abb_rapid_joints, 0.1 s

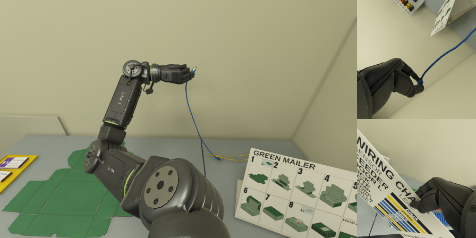R joints 5 126 -26 41 137 -81 -21, 286 -725 1404, -16 11 -98, 83 -52 -19, 0, tips 13 34 104, 18 44 105, 4 43 104, -10 42 103, -23 41 92. L joints -56 36 110 94 -46 73 42, 142 663 1368, 81 58 -1, -58 81 0, 3, tips 13 -28 104, 13 -49 105, 6 -38 53, -9 -35 47, -18 -35 43. Torso joints 873. Base. Head 86 34. Camera 56 87 1562, 6 82 -56, 100 -7 0
T_ROB_R: MoveAbsJ [5.0,125.7,-25.8,41.2,137.3,-80.8,-21.0], vmax, fine, tool0;
T_ROB_R: g_MoveTo 0.0;
T_ROB_R: Set_thumb [12.9,33.7,103.9];
T_ROB_R: Set_index [18.0,43.5,105.0];
T_ROB_R: Set_middle [4.0,43.2,104.0];
T_ROB_R: Set_ring [-10.1,41.8,102.8];
T_ROB_R: Set_little [-22.8,40.8,91.5];
T_ROB_L: MoveAbsJ [-56.2,36.0,110.3,94.0,-46.1,73.0,41.5], vmax, fine, tool0;
T_ROB_L: g_MoveTo 2.8;
T_ROB_L: Set_thumb [13.3,-27.9,103.7];
T_ROB_L: Set_index [13.2,-48.9,105.3];
T_ROB_L: Set_middle [5.7,-37.6,52.9];
T_ROB_L: Set_ring [-8.8,-35.3,47.5];
T_ROB_L: Set_little [-18.4,-35.3,42.7];
Set_torso [873.5];
Set_base [0.0,0.0,0.0];
Set_head [85.9,34.4];

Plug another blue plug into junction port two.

T_ROB_R: MoveAbsJ [5.1,125.8,-25.8,41.2,137.3,-80.9,-21.0], vmax, fine, tool0;
T_ROB_R: Set_thumb [14.3,63.7,86.9];
T_ROB_R: Set_index [15.7,22.1,92.6];
T_ROB_R: Set_middle [4.2,38.9,102.1];
T_ROB_R: Set_ring [-9.6,38.8,101.5];
T_ROB_R: Set_little [-22.5,39.3,91.1];
T_ROB_L: MoveAbsJ [-56.5,36.8,111.7,93.4,-45.6,73.2,41.4], vmax, fine, tool0;
T_ROB_L: g_MoveTo 0.0;
T_ROB_L: Set_thumb [13.8,-39.7,99.7];
T_ROB_L: Set_index [15.2,-36.5,100.4];
T_ROB_L: Set_middle [5.7,-37.7,52.9];
T_ROB_L: Set_ring [-8.9,-35.5,47.4];
T_ROB_L: Set_little [-18.0,-35.3,42.6];
Set_base [0.0,0.1,0.0];
Set_head [85.8,34.4];
